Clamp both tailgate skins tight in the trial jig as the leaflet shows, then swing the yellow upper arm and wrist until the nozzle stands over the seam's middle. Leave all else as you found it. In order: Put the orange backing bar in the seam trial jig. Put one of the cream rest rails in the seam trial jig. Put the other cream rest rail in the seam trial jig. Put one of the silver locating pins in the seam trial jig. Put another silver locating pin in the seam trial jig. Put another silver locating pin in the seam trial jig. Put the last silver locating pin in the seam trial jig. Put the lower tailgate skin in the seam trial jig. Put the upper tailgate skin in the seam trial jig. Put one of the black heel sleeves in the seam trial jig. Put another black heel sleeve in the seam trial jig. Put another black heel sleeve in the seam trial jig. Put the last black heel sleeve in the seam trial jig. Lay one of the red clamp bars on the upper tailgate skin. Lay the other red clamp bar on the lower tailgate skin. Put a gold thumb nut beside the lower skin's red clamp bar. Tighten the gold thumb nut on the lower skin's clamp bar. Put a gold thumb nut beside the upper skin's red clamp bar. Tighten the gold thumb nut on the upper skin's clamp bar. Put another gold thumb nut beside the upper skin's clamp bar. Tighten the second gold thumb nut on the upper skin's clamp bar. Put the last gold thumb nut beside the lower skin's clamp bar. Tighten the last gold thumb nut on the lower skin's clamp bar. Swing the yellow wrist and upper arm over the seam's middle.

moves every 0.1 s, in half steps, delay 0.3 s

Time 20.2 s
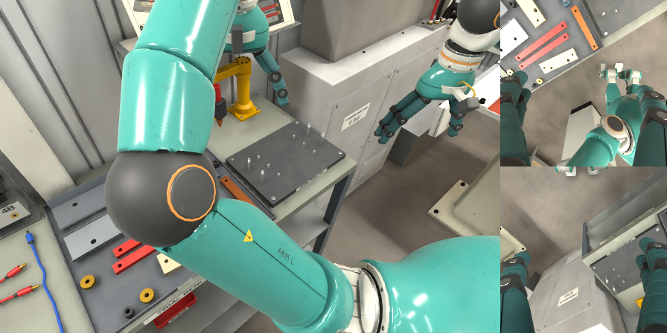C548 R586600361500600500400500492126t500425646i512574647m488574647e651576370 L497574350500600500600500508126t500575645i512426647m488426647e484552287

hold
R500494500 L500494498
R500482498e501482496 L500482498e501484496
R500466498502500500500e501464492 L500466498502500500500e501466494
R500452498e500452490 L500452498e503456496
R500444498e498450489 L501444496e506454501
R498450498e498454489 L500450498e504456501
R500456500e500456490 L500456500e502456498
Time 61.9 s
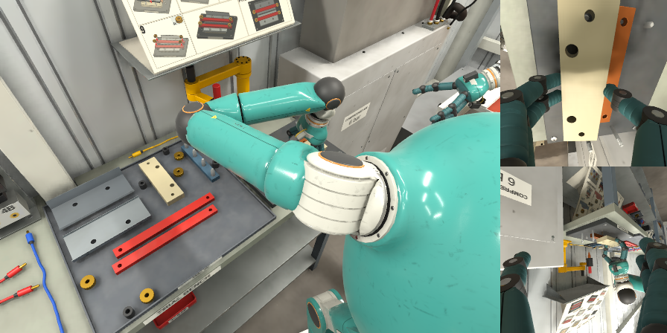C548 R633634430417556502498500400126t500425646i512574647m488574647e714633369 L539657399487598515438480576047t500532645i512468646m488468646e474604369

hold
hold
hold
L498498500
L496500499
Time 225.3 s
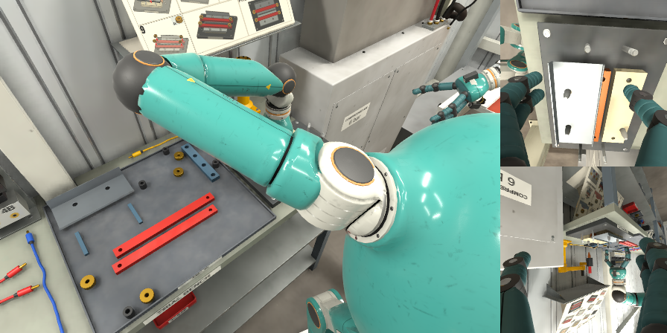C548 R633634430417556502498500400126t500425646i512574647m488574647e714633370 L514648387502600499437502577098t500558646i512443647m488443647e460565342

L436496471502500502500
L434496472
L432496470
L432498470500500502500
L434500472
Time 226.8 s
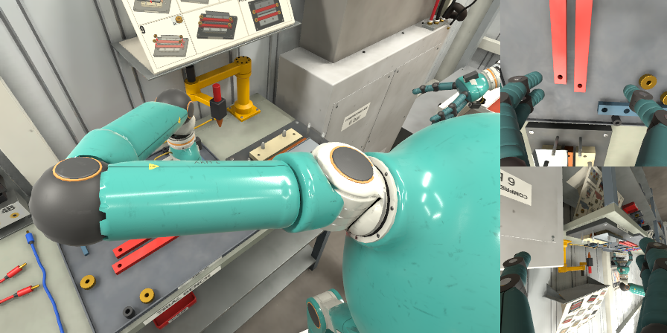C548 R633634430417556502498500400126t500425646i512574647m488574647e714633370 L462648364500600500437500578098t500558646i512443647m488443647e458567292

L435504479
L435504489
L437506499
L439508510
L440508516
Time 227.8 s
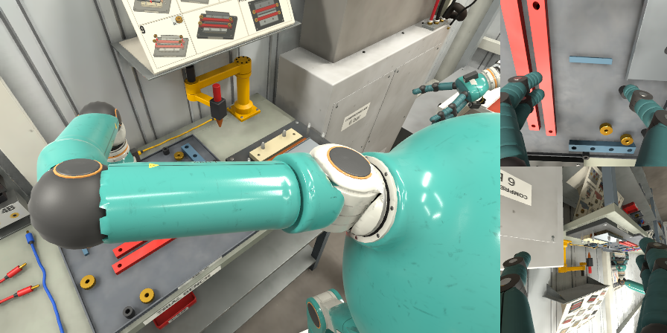C548 R633634430417556502498500400126t500425646i512574647m488574647e714633370 L427651359500600499437501578098t500558646i512443647m488443647e457567296

L441504514
L441506514
L441506514
L447506513
L455508513e498512548
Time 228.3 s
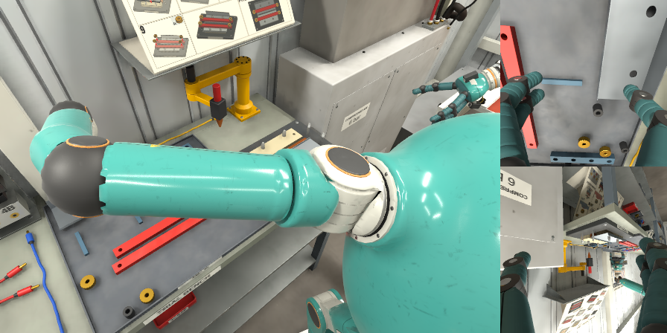C548 R633634430417556502498500400126t500425646i512574647m488574647e714633370 L412652362500600499437501578098t500558646i512443647m488443647e454569308

L464508510e499510542
L472506511e502510535
L480508509
L486506508
L487506506
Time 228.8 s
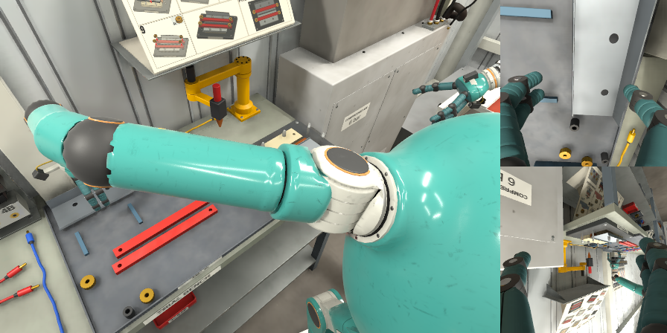C548 R633634430417556502498500400126t500425646i512574647m488574647e714633370 L399655366500600499437500577098t500558646i512443647m488443647e453573321

L489510506
L491512505
L495512503
L498512502
L500510502
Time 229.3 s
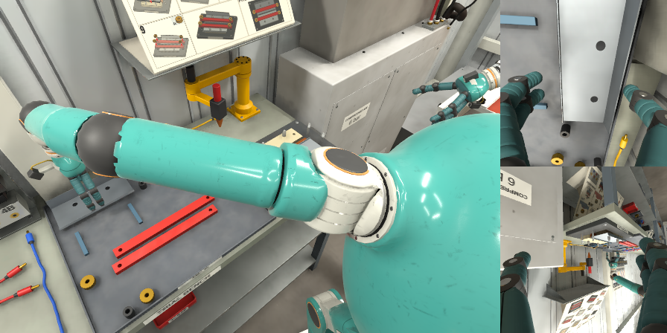C548 R633634430417556502498500400126t500425646i512574647m488574647e714633370 L396657367500600499437500578098t500558646i512443647m488443647e453576326

L500512502
L500512500
hold
L502502498
hold
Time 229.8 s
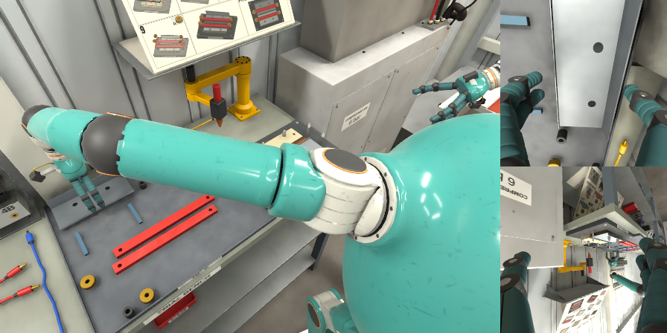C548 R633634430417556502498500400126t500425646i512574647m488574647e714633370 L395660368500600499437500578098t500558646i512443647m488443647e453578328

L500500500
hold
hold
L500504500t500497500i500503500m500503500
L500506498t500494500
L502508498t500497500
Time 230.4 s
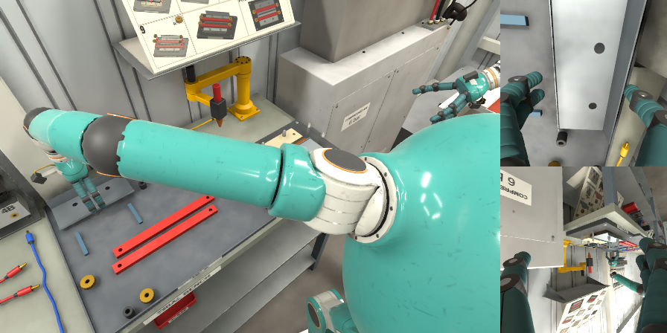C548 R633634430417556502498500400126t500425646i512574647m488574647e714633370 L395661368500600499437500578098t500558646i512443647m488443647e453578327

L502508498t500495500i500502500m500503500
L502508498t500489501i500507501m500507501
L502508500t500482500i500512501m500512501
L502508498t500502500i500499500m500499500
L500506498t500508499
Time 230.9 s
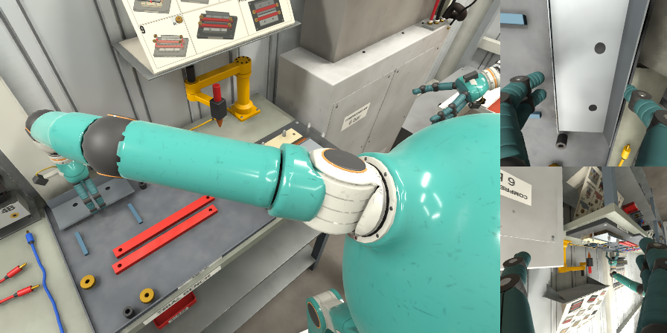C548 R633634430417556502498500400126t500425646i512574647m488574647e714633370 L395662367500600500437500578091t500554645i512446647m488446647e453579327

L501506496t500513499i500492499m500493499
L502506498t500505499m500494499
L502504498t500501500i500499499
L502504498m500499500
L502504498t500499500m500501500
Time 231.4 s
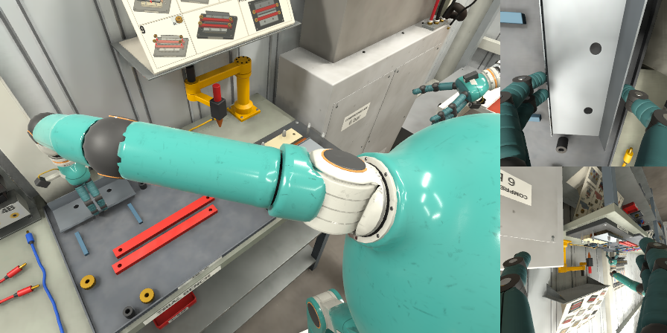C548 R633634430417556502498500400126t500425646i512574647m488574647e714633370 L396664367500600499437500578093t500556645i512446647m488446647e453579327

L503504496
L502504498
L500504498
L500506500
hold
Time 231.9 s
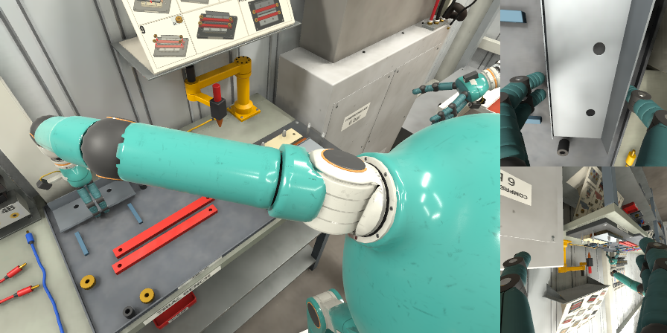C548 R633634430417556502498500400126t500425646i512574647m488574647e714633370 L397665366500600499437500578092t500555645i512446646m488446646e453579326

L500502500
hold
hold
L498502500
L498504500
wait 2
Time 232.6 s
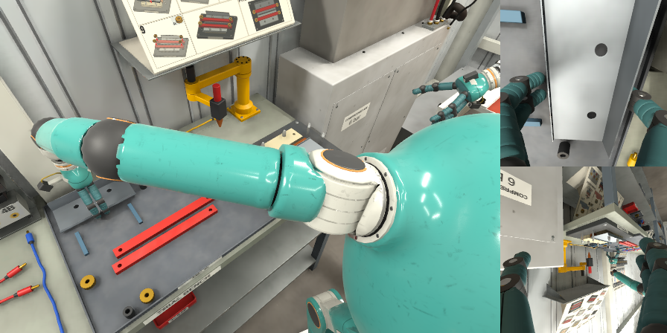C548 R633634430417556502498500400126t500425646i512574647m488574647e714633370 L397666366500600499437500578092t500555645i512446646m488446646e453579327

hold
Lt500496500i500506500m500505500
hold
L500502500t500496500i500506500m500505500
Lt500497500i500500501m500500501
Lt500499501i500503501m500503501
Lt500492501i500509501m500508501
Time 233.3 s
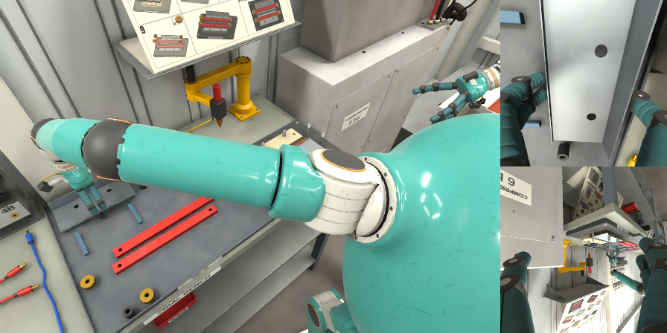C548 R633634430417556502498500400126t500425646i512574647m488574647e714633370 L396667366500600499437500578085t500552645i512450646m488449646e453580327

Lt500486500i500515499m500514499
Lt500484499i500515499m500515499
Lt500484499i500516499m500515499
hold
hold
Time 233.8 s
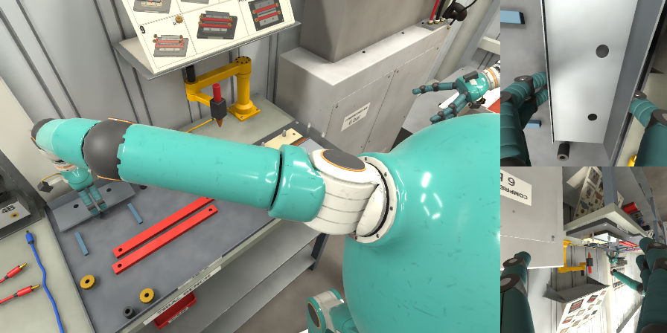C548 R633634430417556502498500400126t500425646i512574647m488574647e714633370 L396667366500600499437501578081t500549645i512451647m488451647e453580327

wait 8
L500498500
L500496500
L498496500
L498494502
L498494502
L500494500
L500494500
L500492500
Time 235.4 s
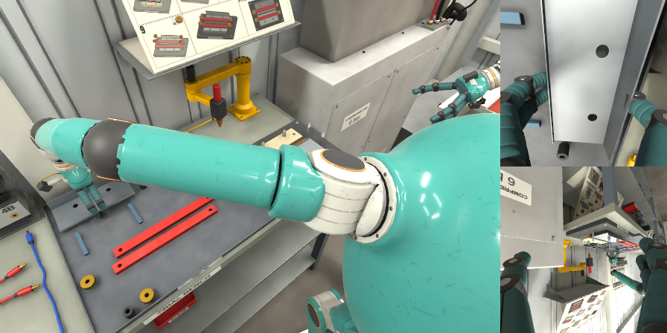C548 R633634430417556502498500400126t500425646i512574647m488574647e714633370 L396666366500600499437500578080t500549645i512451647m488451647e453580327

L500492500
L500492498
L502492498
L502492498
L500494498
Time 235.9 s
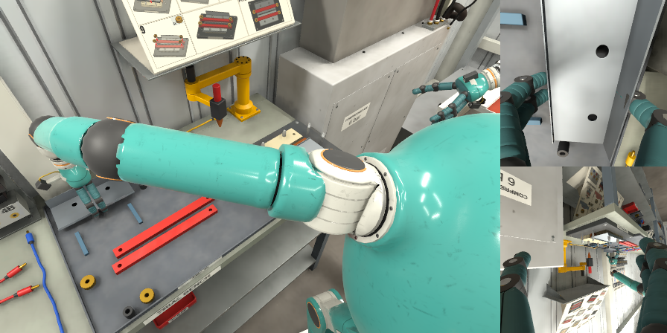C548 R633634430417556502498500400126t500425646i512574647m488574647e714633370 L396665366500600499437500578080t500549645i512451647m488451647e453579326

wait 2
L500496500
L500494500
L500492500
L502490498
L505488497
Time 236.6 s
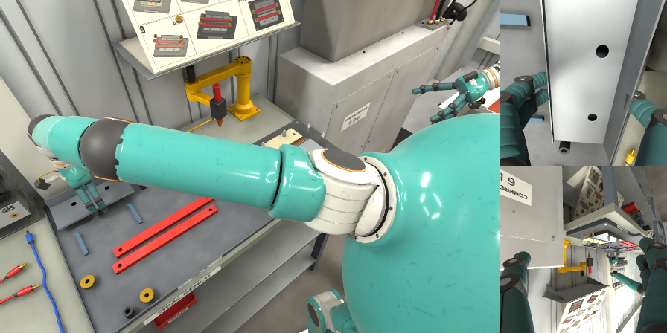C548 R633634430417556502498500400126t500425646i512574647m488574647e714633370 L396663366500600499437500578080t500549645i512451647m488451647e453578326

L509486495
L511484494
L511482494
L513484494
L515484496
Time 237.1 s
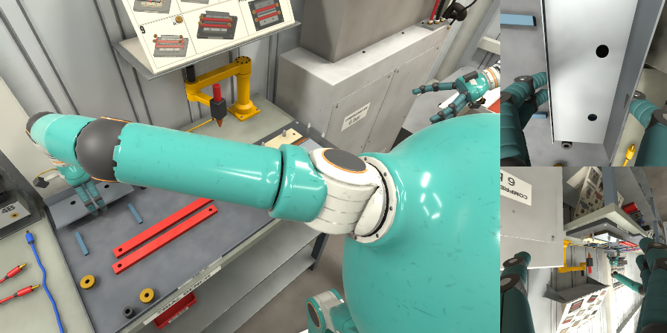C548 R633634430417556502498500400126t500425646i512574647m488574647e714633370 L398661365500600499437500578080t500549645i512451647m488451647e453575322

L515484495
L516482493
L520484491
L522484492
L526486492
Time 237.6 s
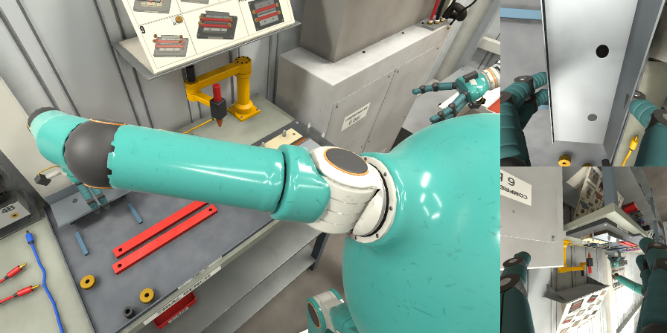C548 R633634430417556502498500400126t500425646i512574647m488574647e714633370 L402656363500600499437500578080t500549645i512451647m488451647e453572316

L531488495
L536492494
L536492492
L536494492
L536494492498498498500
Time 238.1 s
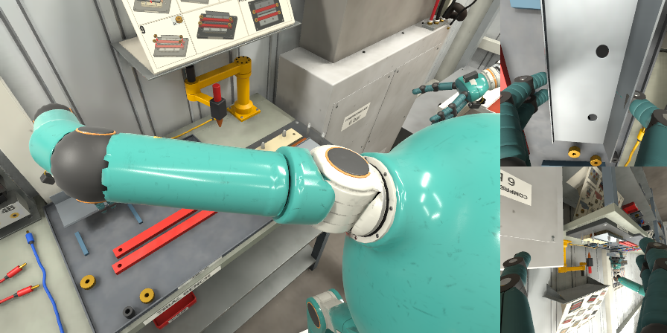C548 R633634430417556502498500400126t500425646i512574647m488574647e714633370 L409654362500600499437500578080t500549645i512451647m488451647e454569308

L538494492
L540492491
L538490492
L536490494
L538492494
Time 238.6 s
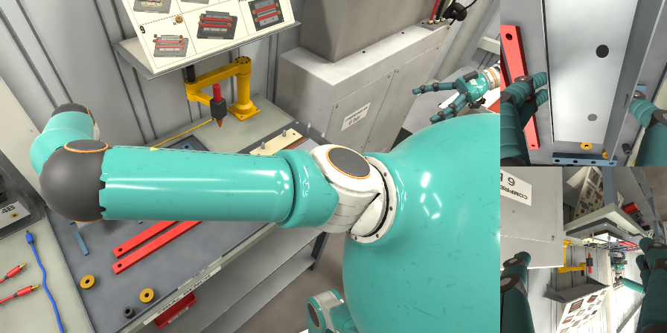C548 R633634430417556502498500400126t500425646i512574647m488574647e714633370 L420652359500600499436501577080t500548645i512451647m488451647e456568300

L540492493
L539492495498500498500
L540492493
L540492493
L540490491e506506475
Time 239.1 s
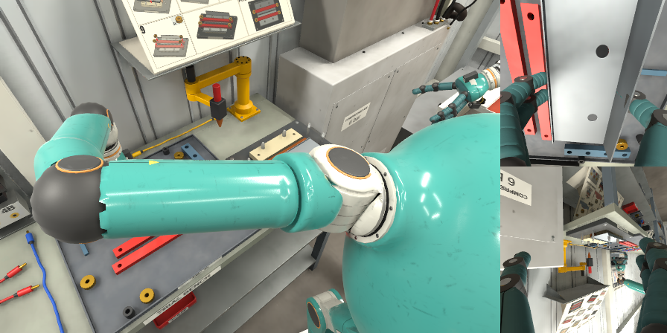C548 R633634430417556502498500400126t500425646i512574647m488574647e714633370 L429650358500600499436501577080t500548645i512451647m488451647e458567294

L539492495
L538492501500498500500
L538496505
L539496511
L538498515
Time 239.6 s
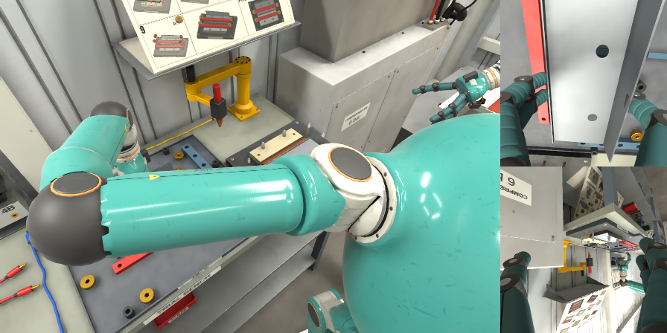C548 R633634430417556502498500400126t500425646i512574647m488574647e714633370 L441649357501600498436502577080t500548645i512451647m488451647e459568289

L540498517
L540498517
L541498519
L541498519
L541498519
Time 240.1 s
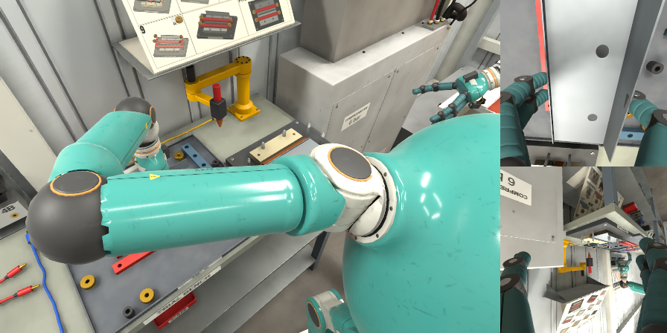C548 R633634430417556502498500400126t500425646i512574647m488574647e714633370 L452648360501600498435502576080t500548645i512451647m488451647e459567291

L541500519
L538500517
L540496517
L540494517
L540494517
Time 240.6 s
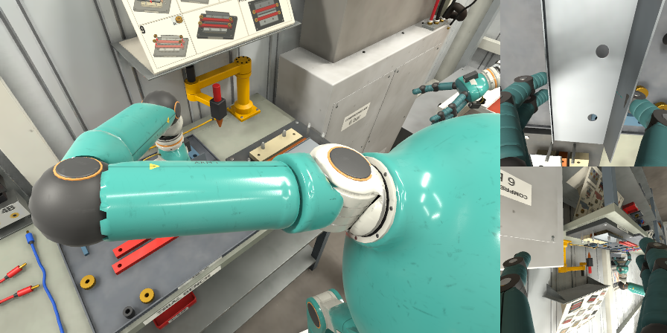C548 R633634430417556502498500400126t500425646i512574647m488574647e714633370 L462649365501600498435502576080t500548645i512451647m488451647e457567296

L539494519
L539496521
L539498523
L538498525
L536498527
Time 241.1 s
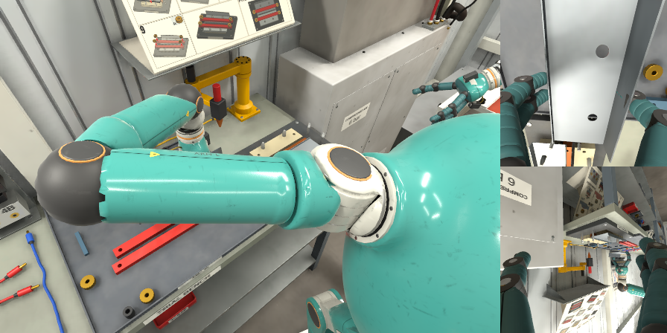C548 R633634430417556502498500400126t500425646i512574647m488574647e714633370 L472648370501600498435502576080t500548645i512451647m488451647e456567303

L534498526
L532498528e501492543
L531498530
L531498530
L532500528
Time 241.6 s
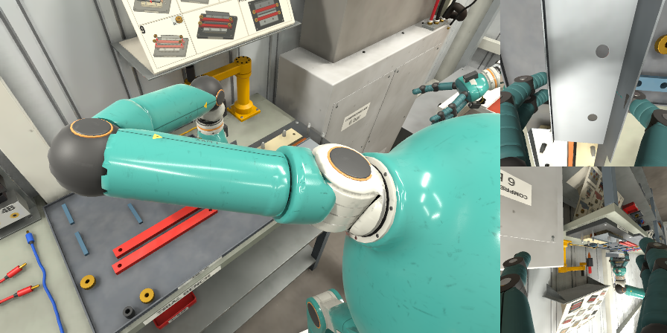C548 R633634430417556502498500400126t500425646i512574647m488574647e714633370 L483648378501600498435502576080t500548645i512451647m488451647e455566314

L532498528
L533496530
L531496532
L531496532e511494544
L532498528e513492543
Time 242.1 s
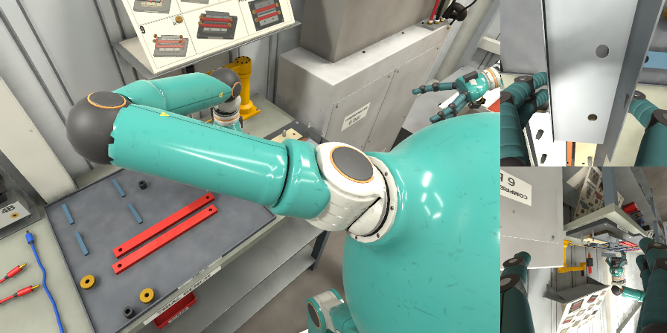C548 R633634430417556502498500400126t500425646i512574647m488574647e714633370 L491648386501600498435502576080t500548645i512451647m488451647e456566326

L532498528
L532498528
L531498530
L532500528
L530500527
